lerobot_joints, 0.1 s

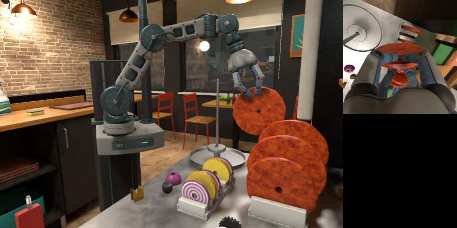R joints 5 -82 26 63 28 71 38, 412 461 296, 22 27 -94, 95 16 27, 20, tips 0 -19 156, 20 0 156, 0 20 156, -20 0 157. Torso joints 568. Base. Camera 1122 -96 382, -93 31 -19, 32 95 -3
{"j1.pos": 4.9, "j2.pos": -81.8, "j3.pos": 25.6, "j4.pos": 63.2, "j5.pos": 27.8, "j6.pos": 70.7, "j7.pos": 37.7, "grip.pos": 13, "thumb_x.pos": 0.0, "thumb_y.pos": -19.3, "thumb_z.pos": 155.8, "index_x.pos": 19.5, "index_y.pos": 0.0, "index_z.pos": 156.0, "middle_x.pos": 0.0, "middle_y.pos": 19.9, "middle_z.pos": 156.5, "ring_x.pos": -19.8, "ring_y.pos": 0.0, "ring_z.pos": 156.8, "t1.pos": 568.1, "forward.pos": 0.0, "left.pos": 0.0, "turn_left.pos": 0.0}

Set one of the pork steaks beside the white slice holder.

{"j1.pos": 14.2, "j2.pos": -85.9, "j3.pos": 18.6, "j4.pos": 67.3, "j5.pos": 22.2, "j6.pos": 74.9, "j7.pos": 32.9, "grip.pos": 3, "thumb_x.pos": 0.0, "thumb_y.pos": 8.1, "thumb_z.pos": 138.2, "index_x.pos": -21.0, "index_y.pos": 0.0, "index_z.pos": 124.8, "middle_x.pos": 0.0, "middle_y.pos": -21.8, "middle_z.pos": 124.1, "ring_x.pos": 23.0, "ring_y.pos": 0.0, "ring_z.pos": 123.5, "t1.pos": 568.0, "forward.pos": -0.1, "left.pos": 0.0, "turn_left.pos": 0.0}
